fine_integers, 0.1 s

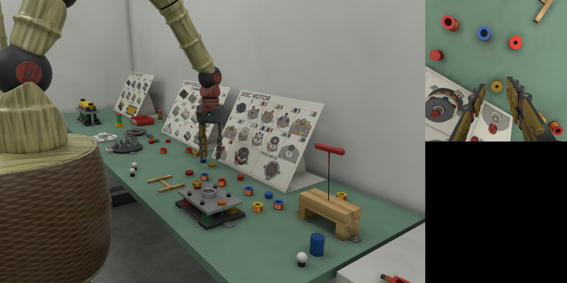R 595 153 59, 0 0 -100, -69 73 0, 43. Base. Camera 98 -934 449, 40 87 -28, 91 -42 -1
59491,15278,5936,11564,-29176,60,4273,0,0,0

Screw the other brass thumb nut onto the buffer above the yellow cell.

60033,15923,5249,11968,-29079,1,4273,3,-3,1
